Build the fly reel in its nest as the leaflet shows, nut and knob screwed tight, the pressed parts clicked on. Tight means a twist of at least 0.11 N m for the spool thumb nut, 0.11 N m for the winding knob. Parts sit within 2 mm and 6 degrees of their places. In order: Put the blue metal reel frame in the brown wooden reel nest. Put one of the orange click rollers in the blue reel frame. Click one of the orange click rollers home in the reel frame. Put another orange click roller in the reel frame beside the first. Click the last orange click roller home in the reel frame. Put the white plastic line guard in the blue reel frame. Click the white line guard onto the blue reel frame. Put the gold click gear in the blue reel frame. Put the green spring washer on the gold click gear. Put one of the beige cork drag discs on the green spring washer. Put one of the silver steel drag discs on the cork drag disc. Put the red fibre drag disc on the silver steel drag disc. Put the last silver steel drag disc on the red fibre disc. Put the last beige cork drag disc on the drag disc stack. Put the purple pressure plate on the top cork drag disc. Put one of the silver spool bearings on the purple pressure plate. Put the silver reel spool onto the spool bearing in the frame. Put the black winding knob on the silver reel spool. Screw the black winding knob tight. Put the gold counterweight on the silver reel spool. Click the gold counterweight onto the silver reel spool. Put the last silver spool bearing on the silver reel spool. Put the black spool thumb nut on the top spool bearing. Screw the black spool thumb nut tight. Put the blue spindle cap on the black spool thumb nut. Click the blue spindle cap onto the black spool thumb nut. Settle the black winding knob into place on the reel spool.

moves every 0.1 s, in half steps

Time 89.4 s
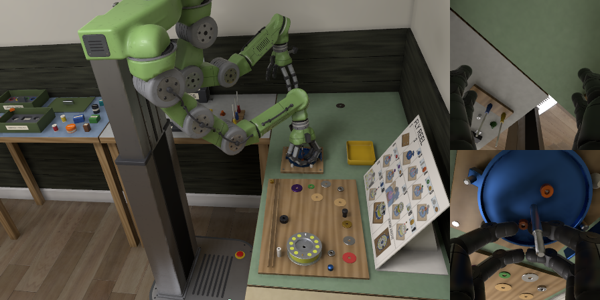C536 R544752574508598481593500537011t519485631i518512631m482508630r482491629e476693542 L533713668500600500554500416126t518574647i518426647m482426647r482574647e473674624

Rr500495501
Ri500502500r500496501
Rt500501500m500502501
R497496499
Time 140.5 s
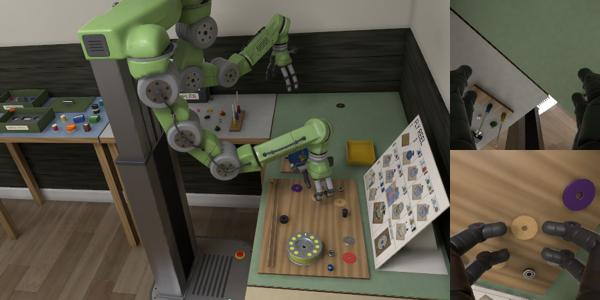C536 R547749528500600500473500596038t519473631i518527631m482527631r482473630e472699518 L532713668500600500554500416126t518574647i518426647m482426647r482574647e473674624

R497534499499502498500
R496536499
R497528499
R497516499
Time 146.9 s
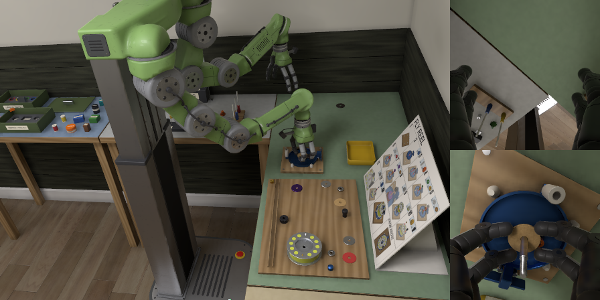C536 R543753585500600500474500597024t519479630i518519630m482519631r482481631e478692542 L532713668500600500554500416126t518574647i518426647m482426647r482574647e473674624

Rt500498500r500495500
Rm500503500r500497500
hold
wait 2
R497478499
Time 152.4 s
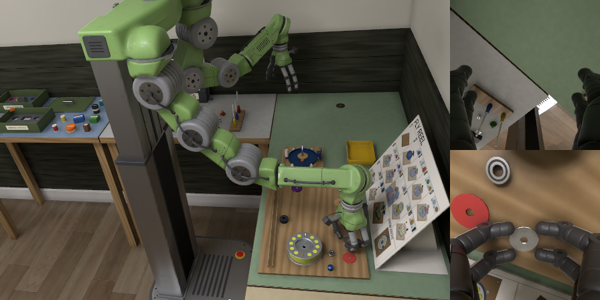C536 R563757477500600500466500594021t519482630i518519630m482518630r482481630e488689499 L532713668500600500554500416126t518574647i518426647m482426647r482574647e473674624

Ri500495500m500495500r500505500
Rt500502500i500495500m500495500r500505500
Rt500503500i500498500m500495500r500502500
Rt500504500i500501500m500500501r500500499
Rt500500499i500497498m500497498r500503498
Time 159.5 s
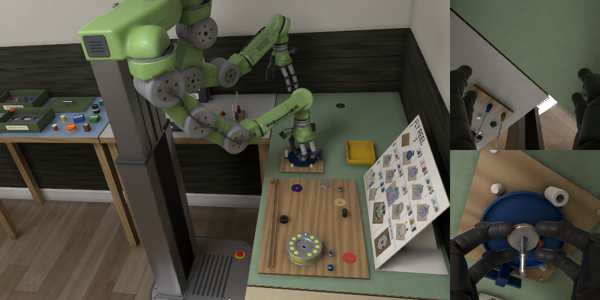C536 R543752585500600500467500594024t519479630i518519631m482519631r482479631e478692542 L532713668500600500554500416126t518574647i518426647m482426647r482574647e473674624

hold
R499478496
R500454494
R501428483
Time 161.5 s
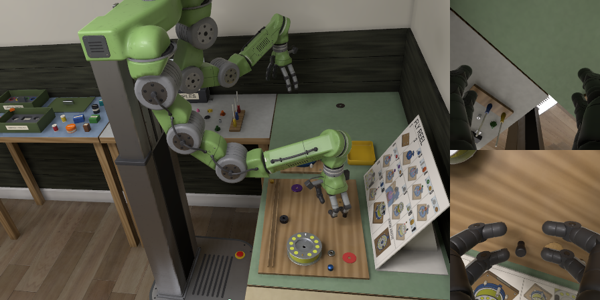C536 R554744499500600500471500596038t518473631i518527631m482527631r482473631e479695509 L532713668500600500554500416126t518574647i518426647m482426647r482574647e473674624

R512514389
R513514388
R512512391499502498500
R511512399
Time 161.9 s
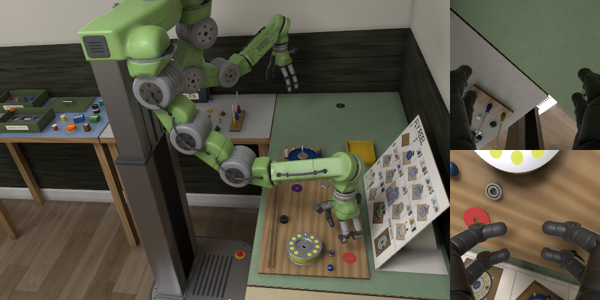C536 R557747476500600501473499596038t518473631i518527631m482527631r482473631e483692500 L532713668500600500554500416126t518574647i518426647m482426647r482574647e473674624

R509510413
R509508425497502499500
R506506437
R503502463
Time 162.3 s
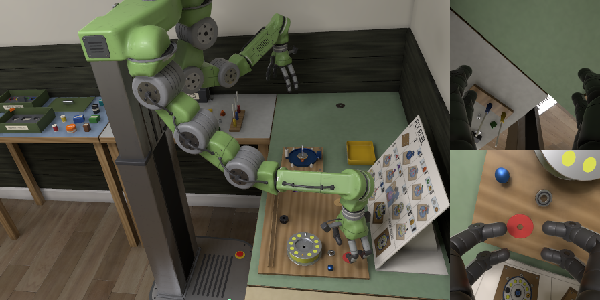C536 R559749461500600500474499597038t518473631i518527631m482527631r482473631e488687492 L532713668500600500554500416126t518574647i518426647m482426647r482574647e473674624

R500500487
hold
R498498501500500500500
hold
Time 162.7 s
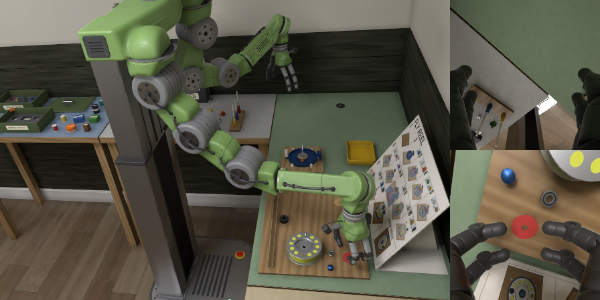C536 R560749461500600500474500597038t518473631i518527631m482527631r482473631e489686491 L532713668500600500554500416126t518574647i518426647m482426647r482574647e473674624

hold
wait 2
R496498501
R497498503
hold
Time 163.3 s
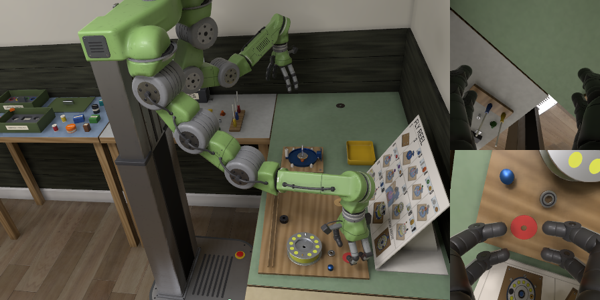C536 R559749461500600500474500597038t518473631i518527631m482527631r482473631e488686491 L532713668500600500554500416126t518574647i518426647m482426647r482574647e473674624

hold
hold
R497510499
R497522497
R495530497
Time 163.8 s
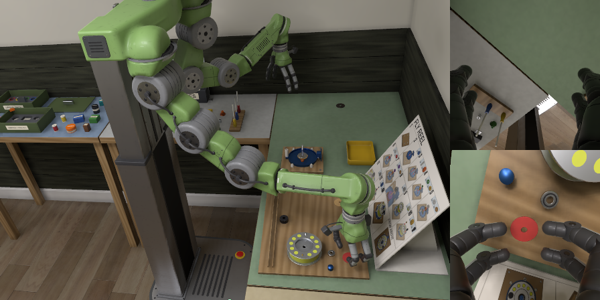C536 R559751461500600500474500597038t518473631i518527631m482527631r482473631e489686491 L532713668500600500554500416126t518574647i518426647m482426647r482574647e473674624

R497528499
R497520499
R498512501
R498506501
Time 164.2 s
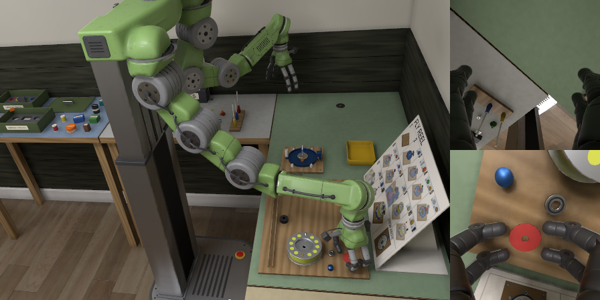C536 R559756460500600500474500597038t518473631i518527631m482527631r482473631e489686491 L532713668500600500554500416126t518574647i518426647m482426647r482574647e473674624

hold
hold
Rt500504500i500497500m500497500r500503500
Rt500506500i500495500m500495500r500505500
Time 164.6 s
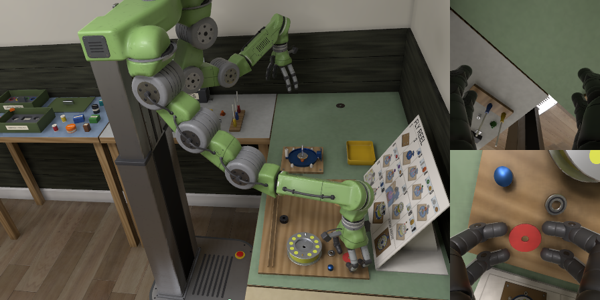C536 R559757460500600500474500597037t518474631i518526630m482526631r482473630e489686491 L532713668500600500554500416126t518574647i518426647m482426647r482574647e473674624

hold
Ri500495500m500495500r500505500
Ri500495500m500495500r500505500
Rt500502500i500495500m500495500r500505500
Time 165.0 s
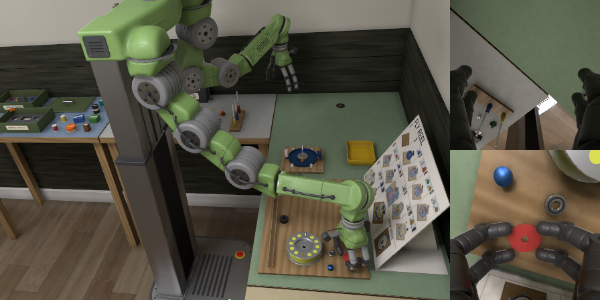C536 R559757460500600500474500597025t518479630i518519630m482519630r482480630e489686491 L532713668500600500554500416126t518574647i518426647m482426647r482574647e473674624

Rt500502500i500495500m500495500r500505500
Rt500503500i500495500m500495500r500505500
Rt500499500i500499500m500499500r500501500
Rt500502499i500496498m500496498r500504498
Rt500502498i500495497m500495497r500505497
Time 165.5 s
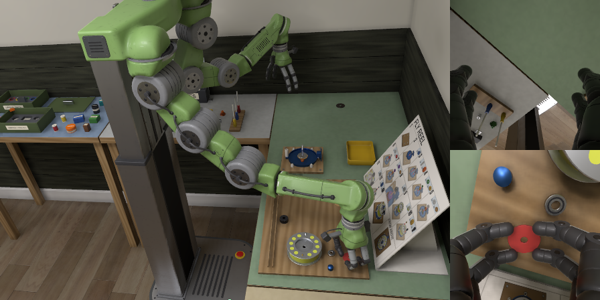C536 R559757461500600500474500597019t518481630i518516630m482516630r482483630e489686491 L532713668500600500554500416126t518574647i518426647m482426647r482574647e473674624

Rt500504499i500494498m500494498r500506498
hold
hold
R496492501r500506498
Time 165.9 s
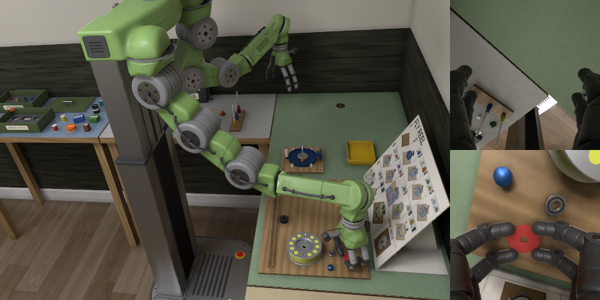C536 R559757461500600500474500597018t518481630i518516630m482515631r482483631e489686491 L532713668500600500554500416126t518574647i518426647m482426647r482574647e473674624

R496484508
R495482529
R492486553
R488488571
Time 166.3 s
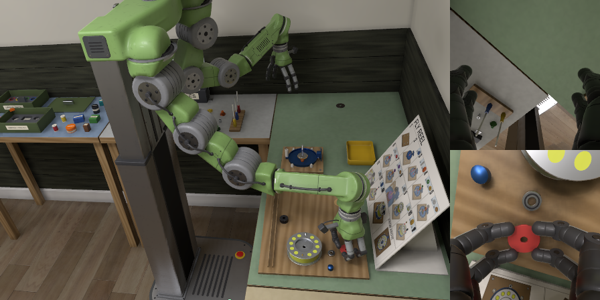C536 R558754468500600500474500597018t518481631i518516631m482515631r482483631e486689494 L532713668500600500554500416126t518574647i518426647m482426647r482574647e473674624

R488486578
R486486591
R486484604500500500500
R484484611
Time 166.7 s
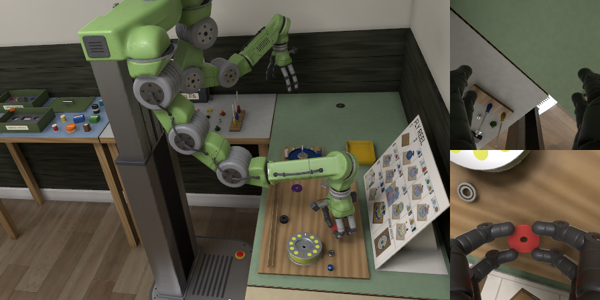C536 R556751485500600500474501597018t518481631i518516631m482515631r482483631e481694503 L532713668500600500554500416126t518574647i518426647m482426647r482574647e473674624

R484484611
R482484611
R482484611
R484482611
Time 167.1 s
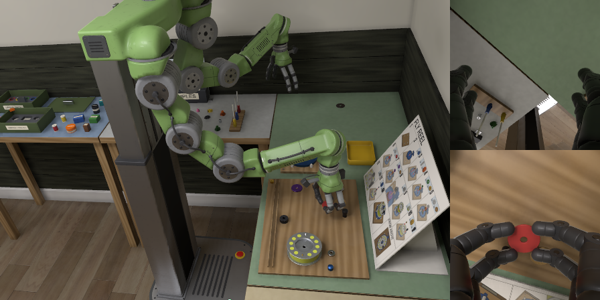C536 R552747512501600499474501597018t518481631i518516631m482515631r482483631e476697512 L532713668500600500554500416126t518574647i518426647m482426647r482574647e474674624

R484482611
R484484611
R483484609
R483482609
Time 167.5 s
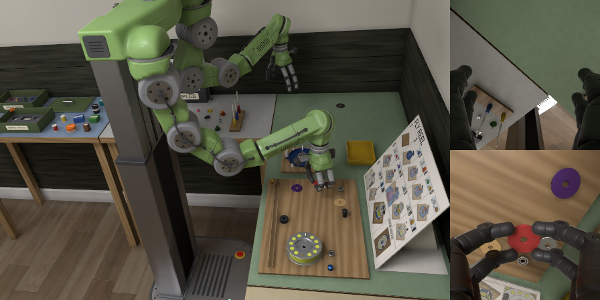C536 R549744535500600499474501597018t518481631i518516631m482515631r482483631e474697520 L532713668500600500554500416126t518574647i518426647m482426647r482574647e474674624

R483482609
R484482611
R483484609
R483482609
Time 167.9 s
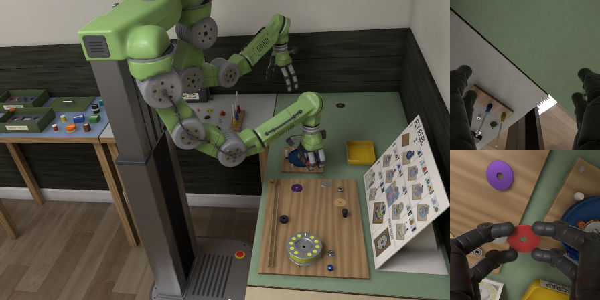C536 R546741559500600499474501597018t518481631i518516631m482515631r482483631e476695529 L532713668500600500554500416126t518574647i518426647m482426647r482574647e474674624

R483482607
R485484594
R488486578
R489488569
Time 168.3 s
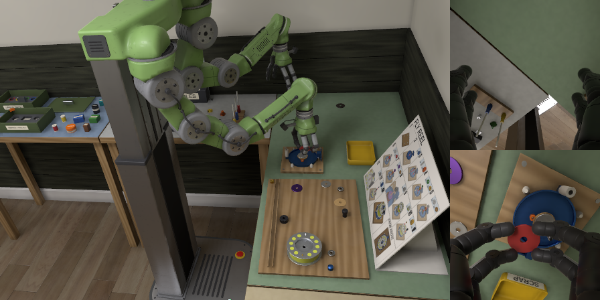C536 R543738578500600499474501597018t518481631i518516631m482515631r482483631e478692538 L532713668500600500554500416126t518574647i518426647m482426647r482574647e473674624

R490490560
R491492537
hold
hold
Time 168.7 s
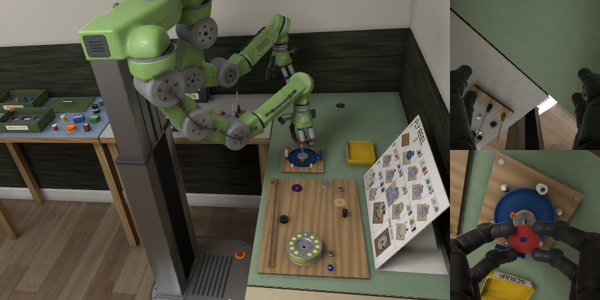C536 R542737585500600499474501597018t518481631i518516631m482515631r482483631e479690543 L533713668500600500554500416126t518574647i518426647m482426647r482574647e473674624

hold
R499498498
R499500498
R500508500
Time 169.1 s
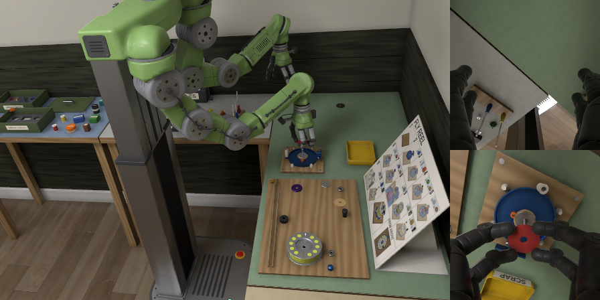C536 R542737584500600500474500597018t518481631i518516631m482515631r482483631e479690543 L532713668500600500554500416126t518574647i518426647m482426647r482574647e473674624

R500516500
R500518500
R497518499
R497522497
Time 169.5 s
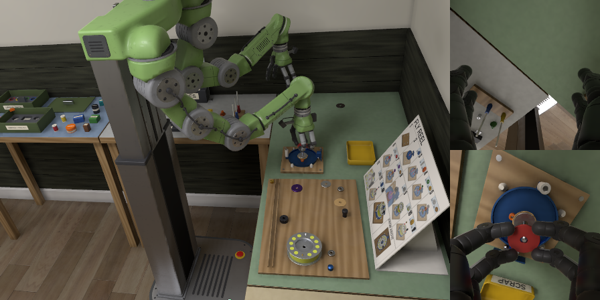C536 R543741585500600500474500597018t518481631i518516631m482515631r482483631e479690543 L533713668500600500554500416126t518574647i518426647m482426647r482574647e473674624

R497526497
R497534499
R497538499
R497534499
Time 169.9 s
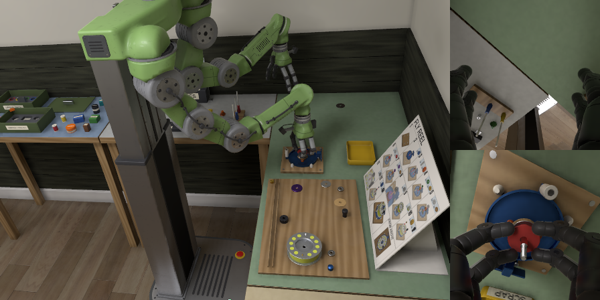C536 R543748585500600499474500597018t518482631i518516631m482515631r482483631e478691542 L532713668500600500554500416126t518574647i518426647m482426647r482574647e473674624

R497524499
R497512499
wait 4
R499498498
R499496496
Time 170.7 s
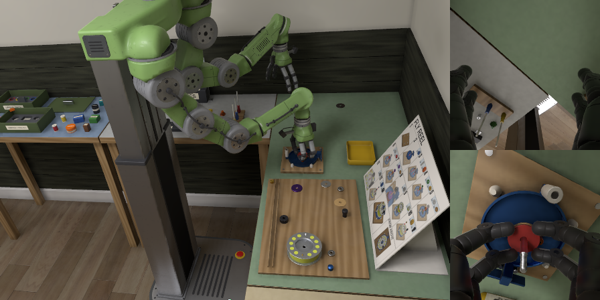C536 R543751585500600500474500597018t518482631i518516631m482515631r482483631e478692542 L532713668500600500554500416126t518574647i518426647m482426647r482574647e473674624

hold
hold
hold
Rt500502499i500497499m500497499r500503499
Rt500499500i500499500m500499500r500501500
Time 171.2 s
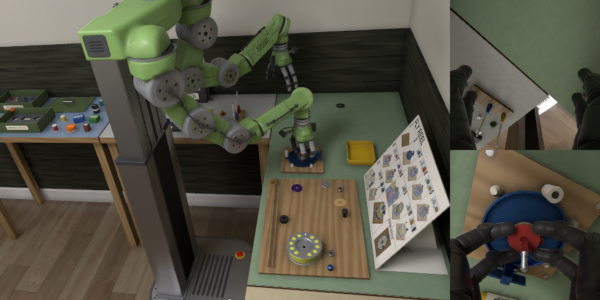C536 R543751584500600500474500597018t518482631i518516631m482515631r482483631e478692542 L532713668500600500554500416126t518574647i518426647m482426647r482574647e473674624

Ri500501500m500501500r500499500
Rt500498500i500502500m500502500r500498500
Rt500497500i500503500m500503500r500497500
Rt500497500i500503500m500504500r500496500
